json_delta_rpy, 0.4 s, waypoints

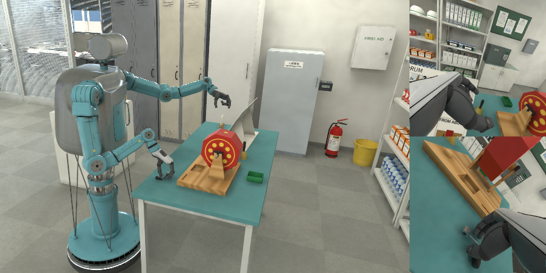R 392 -145 18, -6 -9 -99, 96 -28 -4, 26, tips 15 26 124, 21 67 125, 4 67 125. L 688 266 284, 0 -82 -57, -100 0 1, 41, tips 15 -8 125, 15 -85 126, 6 -44 74. Base. Camera 592 -1433 756, 0 93 -37, 100 2 4

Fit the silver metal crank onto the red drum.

{"right": {"position": {"x": -0.3, "y": -0.1, "z": -2.7}, "rotation": {"roll": 0.1, "pitch": -0.1, "yaw": 0.0}, "grip": 0.21, "thumb": {"thumb_x": 0.0, "thumb_y": 5.0, "thumb_z": 0.0}, "index": {"index_x": 0.0, "index_y": -3.0, "index_z": 0.0}, "middle": {"middle_x": 0.0, "middle_y": -4.0, "middle_z": 0.0}}, "left": {"position": {"x": 0.1, "y": 0.0, "z": 0.0}, "thumb": {"thumb_x": 0.0, "thumb_y": -0.1, "thumb_z": 0.0}, "index": {"index_x": 0.0, "index_y": -0.5, "index_z": 0.0}, "middle": {"middle_x": 0.0, "middle_y": -0.1, "middle_z": -0.8}}}
